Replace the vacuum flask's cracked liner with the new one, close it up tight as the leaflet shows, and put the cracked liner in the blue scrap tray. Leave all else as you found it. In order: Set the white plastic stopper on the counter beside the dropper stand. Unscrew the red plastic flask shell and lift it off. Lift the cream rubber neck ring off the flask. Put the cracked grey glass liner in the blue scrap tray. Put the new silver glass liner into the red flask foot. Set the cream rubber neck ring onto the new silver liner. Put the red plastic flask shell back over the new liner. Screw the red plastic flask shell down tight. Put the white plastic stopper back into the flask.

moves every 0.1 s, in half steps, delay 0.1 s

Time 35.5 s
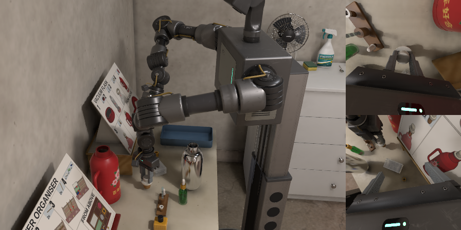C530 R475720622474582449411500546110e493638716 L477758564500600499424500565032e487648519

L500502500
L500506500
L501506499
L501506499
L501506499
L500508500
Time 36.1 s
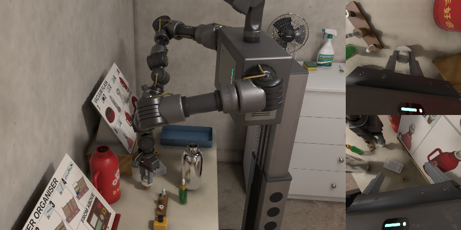C530 R475720622474582449411500546110e493638716 L477759564500600499424500565032e487649519

L500508500
L503508500
L501506501
L501506501
L499506501
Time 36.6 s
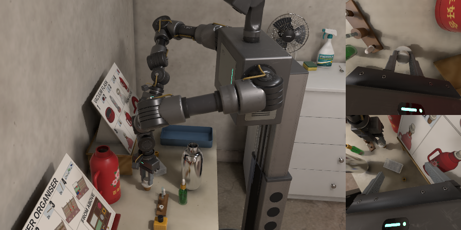C530 R475720622474582449411500546110e493638716 L477761564500600499424500565032e487651520

L500508500
L500508500
L501508501
L500500500
hold
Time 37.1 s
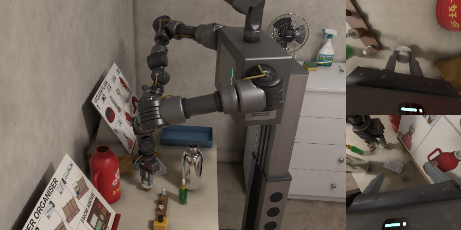C530 R475720622474582449411500546110e493638716 L477762564500600499424500565032e487652520

L500500500
hold
hold
hold
L500500500500500500521
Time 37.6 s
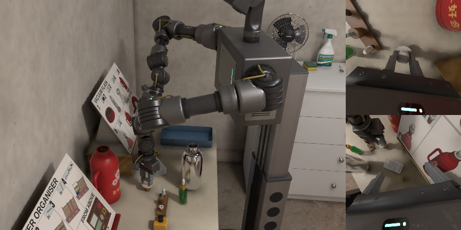C530 R475720622474582449411500546110e493638716 L477762564500600499424500565032e487652520

hold
hold
hold
hold
hold
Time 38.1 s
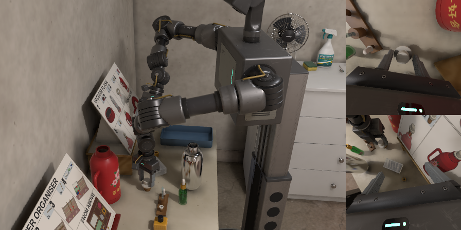C530 R475720622474582449411500546110e493638716 L477762564500600499424500565053e487652520

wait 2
L503490500
L503478500500502500504
L500460497
L500446497
L497430497
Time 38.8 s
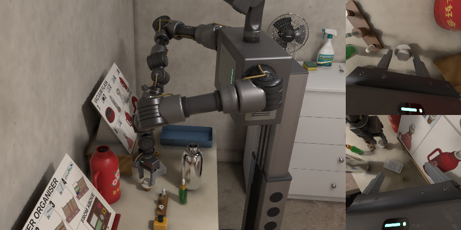C530 R475720622474582449411500546110e493638716 L477757564500600499424500565057e486647518

L499420499
L497414497
L500414497501500499500
L498416496501500499505
L497418497
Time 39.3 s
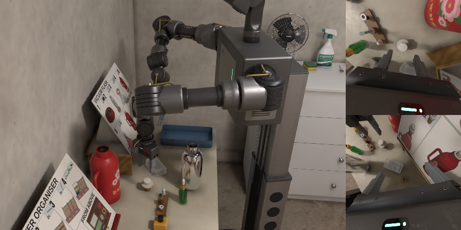C530 R475720622474582449411500546110e493638716 L477738563500600500424500565057e486632514

L491418497
L486418495500500500507
L474420492
L464424491500500500506
L456428491
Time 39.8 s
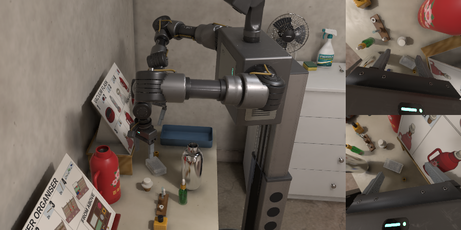C530 R475720622474582449411500546110e493638716 L473719562500600500425500566073e487618511

L452428493500498500505
L452430493
L449432493
L439448489
L428468486500500500504
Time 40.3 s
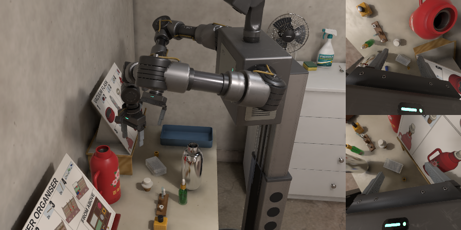C530 R475720622474582449411500546110e493638716 L462703560500600500424500565078e489607511

L420488482
L418498479
L419504478
L423504482
L439514486
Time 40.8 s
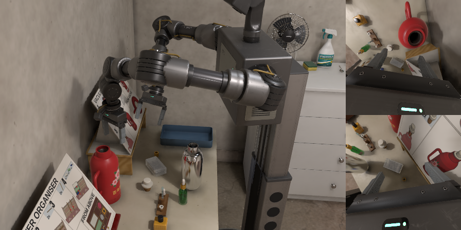C530 R475720622474582449411500546110e493638716 L443700556500600500424500565082e488609519

L456524488499502501505
L476534491
L490532493
L500520497
L501508499500498500497
